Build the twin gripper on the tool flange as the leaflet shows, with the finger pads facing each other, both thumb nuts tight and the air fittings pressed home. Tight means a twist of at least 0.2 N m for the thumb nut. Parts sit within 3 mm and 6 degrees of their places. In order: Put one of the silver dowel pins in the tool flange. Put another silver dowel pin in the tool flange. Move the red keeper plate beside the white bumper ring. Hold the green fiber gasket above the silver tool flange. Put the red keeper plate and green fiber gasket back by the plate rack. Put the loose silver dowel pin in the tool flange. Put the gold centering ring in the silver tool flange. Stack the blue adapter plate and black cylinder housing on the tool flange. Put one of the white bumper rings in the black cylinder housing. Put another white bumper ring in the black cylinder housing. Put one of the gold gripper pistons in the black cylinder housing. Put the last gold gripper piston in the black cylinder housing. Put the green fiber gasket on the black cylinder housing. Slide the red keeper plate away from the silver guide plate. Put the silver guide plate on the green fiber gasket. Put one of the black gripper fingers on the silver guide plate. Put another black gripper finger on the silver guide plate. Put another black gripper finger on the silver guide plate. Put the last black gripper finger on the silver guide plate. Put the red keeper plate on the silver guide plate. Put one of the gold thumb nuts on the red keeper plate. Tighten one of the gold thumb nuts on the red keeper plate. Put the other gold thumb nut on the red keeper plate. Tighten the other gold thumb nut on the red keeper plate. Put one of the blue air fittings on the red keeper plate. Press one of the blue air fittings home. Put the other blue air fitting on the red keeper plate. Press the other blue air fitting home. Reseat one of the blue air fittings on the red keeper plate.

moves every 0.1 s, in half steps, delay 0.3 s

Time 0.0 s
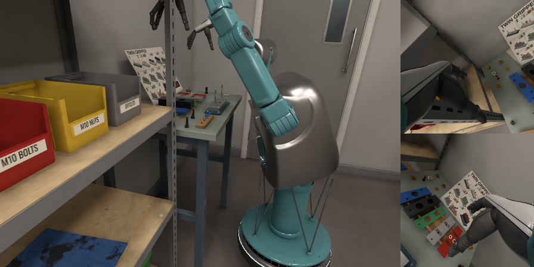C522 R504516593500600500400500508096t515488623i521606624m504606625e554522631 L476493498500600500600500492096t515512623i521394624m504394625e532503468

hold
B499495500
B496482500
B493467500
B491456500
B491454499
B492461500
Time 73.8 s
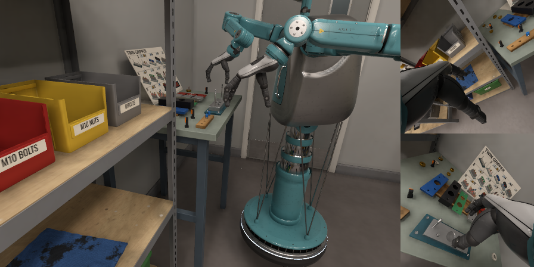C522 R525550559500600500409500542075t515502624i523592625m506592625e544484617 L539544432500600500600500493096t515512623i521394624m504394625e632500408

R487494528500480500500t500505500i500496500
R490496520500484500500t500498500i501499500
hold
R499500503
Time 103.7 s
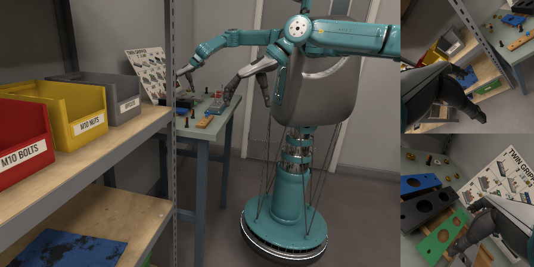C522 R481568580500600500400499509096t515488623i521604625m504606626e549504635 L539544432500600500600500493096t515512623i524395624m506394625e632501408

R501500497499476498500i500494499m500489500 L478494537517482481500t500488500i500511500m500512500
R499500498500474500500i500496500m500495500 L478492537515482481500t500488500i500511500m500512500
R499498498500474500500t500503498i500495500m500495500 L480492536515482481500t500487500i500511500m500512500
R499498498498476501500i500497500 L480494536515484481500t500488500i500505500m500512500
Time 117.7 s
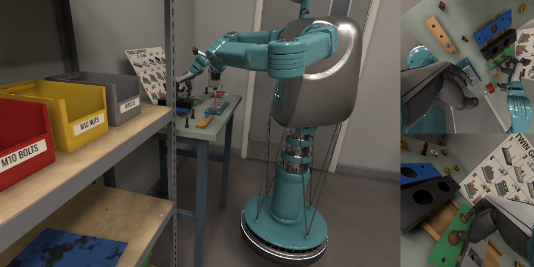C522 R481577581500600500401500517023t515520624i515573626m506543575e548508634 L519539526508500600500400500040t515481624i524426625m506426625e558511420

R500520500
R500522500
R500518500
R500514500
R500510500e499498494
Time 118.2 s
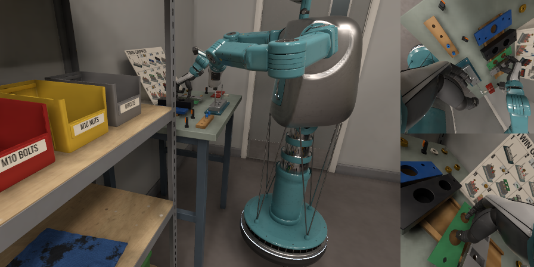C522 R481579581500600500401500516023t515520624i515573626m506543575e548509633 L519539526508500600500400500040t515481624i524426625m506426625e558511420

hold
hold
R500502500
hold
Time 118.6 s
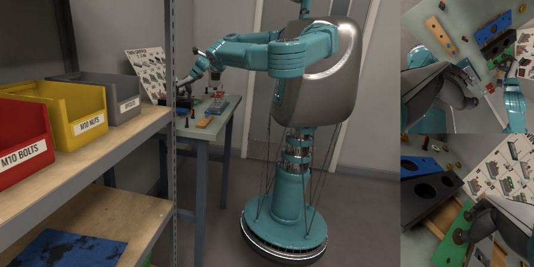C522 R481583581500600500401500516023t515520624i515573626m506543575e548510633 L519539526508500600500400500040t515481624i524426625m506426625e558511420

Rt500503500i501496500
Rt500508500i501490500 L500500500
Rt500509500
Rt500504499i500495499m500500499
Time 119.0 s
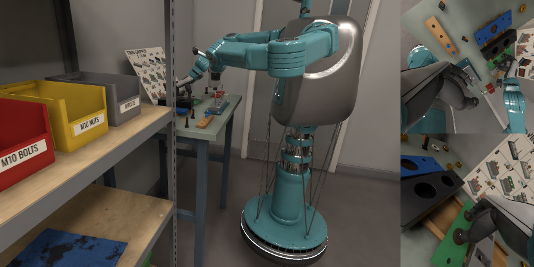C522 R481583581500600500401500516023t515520624i515573626m506543575e548510632 L519539526508500600500400500040t515481624i524426625m506426625e558511420

Rt500508498i500492498m500500497
Rt501510497i501490497
Rm500500497
Rt500507498i501494498m500500497
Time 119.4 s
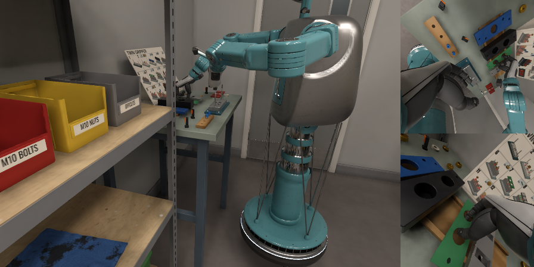C522 R481583581500600500401500516013t515527624i516566625m506543574e548510632 L519539526508500600500400500040t515481624i524426625m506426625e558511420

Rt500505499m500500497
Rm500500497
Rm500500497
Ri500497499m500500497
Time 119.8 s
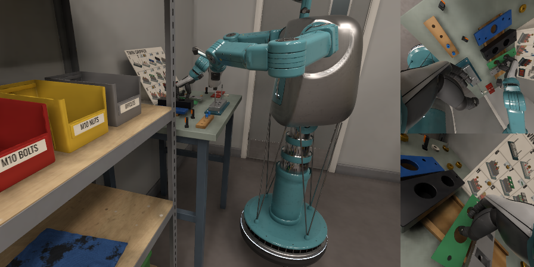C522 R481583581500600500401500516002t516534622i516558623m506544571e548510632 L519539526508500600500400500040t515481624i524426625m506426625e558511420

Rt500505499m500500497
Ri500497500m500500497
Rm500500497
Ri500497500m500501498
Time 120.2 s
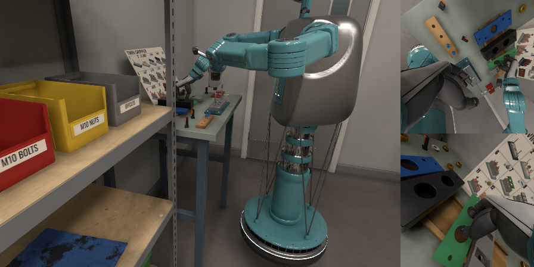C522 R481583581500600500401500516001t516535623i516558623m507544567e548510632 L519539526508500600500400500040t515481624i524426625m506426625e558511420

R500494500t501504499i501496499
R500488500i501495499m500501499
R499482498
R500476496t500505499
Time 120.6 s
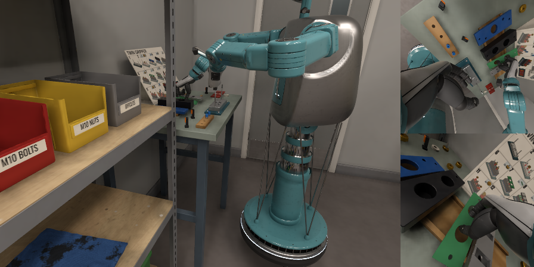C522 R481583581500600500401500516000t516536622i516557624m507544563e548510632 L519539526508500600500400500040t515481624i524426625m506426625e558511420

R502470495500498500500
R505464496502494499500i500498500
R509454496500488500500t500502500i499500500
R514442493500484500500t500499501i499501501m500500501
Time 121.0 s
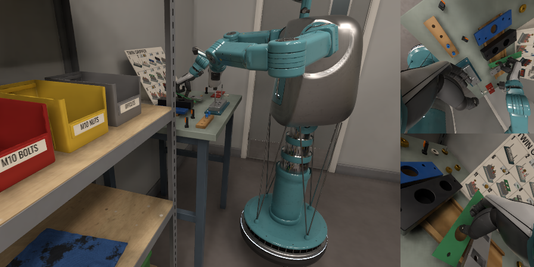C522 R481577580500600500401500516000t516538622i517554623m507545563e548507633 L519539526508500600500400500040t515481624i524426625m506426625e558511420

R518438491500480500500t500498501i499502501m500500502e510460522
R519438493500480500500m500499503
R517438494499480498500m500499504
R517440494499480498500t500499501m500499504
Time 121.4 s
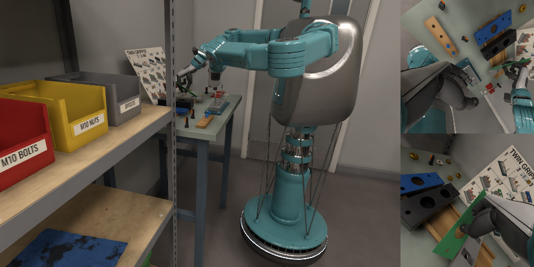C522 R484567579499600500400499506000t516538623i516555624m507545563e549503636 L519539526508500600500400500040t515481624i524426625m506426625e558511420

R519460493500478500500i500501500m500500504
R522482491500474500500m500500504
R522492491502472499500
R522494491500472500500t500499500m499500503
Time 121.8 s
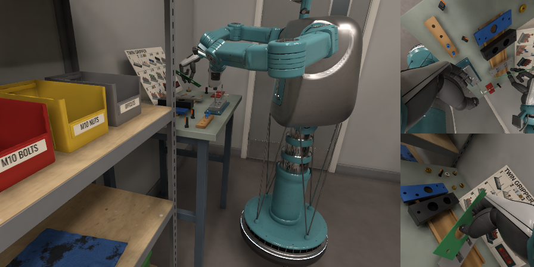C522 R488554577499600500400499491000t516536624i516556625m507544567e552496640 L519539526508500600500400500040t515481624i524426625m506426625e558511420

R522494491499472498500e513492514
R522494491499472498500
R522492491500474500500t500498500i500503500m500500501
R522494491500474500500
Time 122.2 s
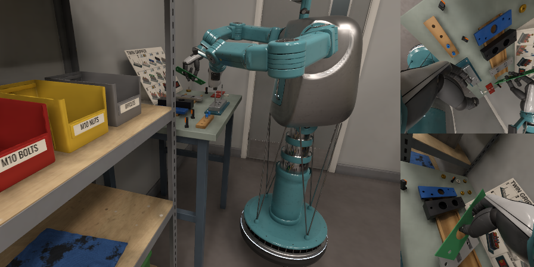C522 R493553576499600500405500470000t515536624i516558625m506544571e555495644 L519539526508500600500400500040t515481624i524426625m506426625e558511420

R522492490500472500500
R524492491500472500500t500499500m500500502
R524492491500472500500t500499500
R522492491499474498500
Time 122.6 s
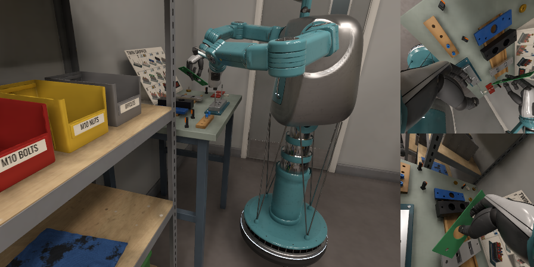C522 R497551574500600500413500451003t515534624i516560625m506544573e557493647 L519539526508500600500400500040t515481624i524426625m506426625e559511420

R522494490499474498500
R522494490500472500500
R522494491500472500500i499500500
R522492491500472500500
